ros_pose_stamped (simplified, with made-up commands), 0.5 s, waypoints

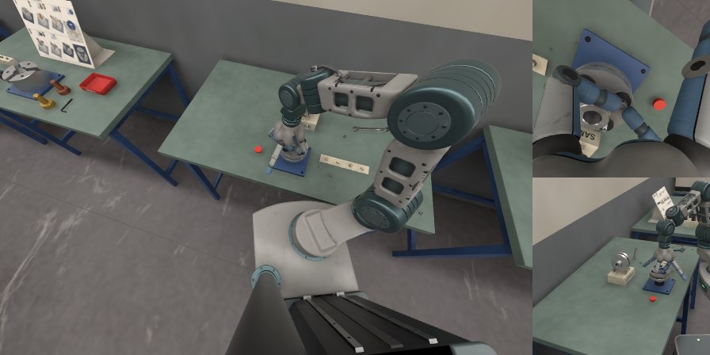R 383 48 98, 0 1 -100, 62 79 1, 9, tips 0 -13 127, 124 0 138, 0 15 130, -124 0 138. Base. Camera 0 158 683, 42 -4 -91, -9 -100 0
pose: {position: {x: 0.3830, y: 0.0479, z: 0.0978}, orientation: {x: -0.326, y: -0.945, z: -0.003, w: 0.001}}
gripper: {position: 0.0087}
thumb: {thumb_x: 0.0000, thumb_y: -0.0130, thumb_z: 0.1272}
index: {index_x: 0.1238, index_y: 0.0000, index_z: 0.1384}
middle: {middle_x: 0.0000, middle_y: 0.0147, middle_z: 0.1295}
ring: {ring_x: -0.1237, ring_y: 0.0000, ring_z: 0.1384}
base: {forward: 0.0000, left: 0.0000, turn_left: 0.000}

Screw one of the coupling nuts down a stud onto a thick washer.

pose: {position: {x: 0.3829, y: 0.0479, z: 0.0937}, orientation: {x: -0.720, y: -0.694, z: 0.000, w: -0.001}}
gripper: {position: 0.0065}
thumb: {thumb_x: 0.0000, thumb_y: -0.0130, thumb_z: 0.1276}
index: {index_x: 0.1242, index_y: 0.0000, index_z: 0.1384}
middle: {middle_x: 0.0000, middle_y: 0.0128, middle_z: 0.1273}
ring: {ring_x: -0.1242, ring_y: 0.0000, ring_z: 0.1384}
base: {forward: 0.0002, left: 0.0000, turn_left: 0.000}
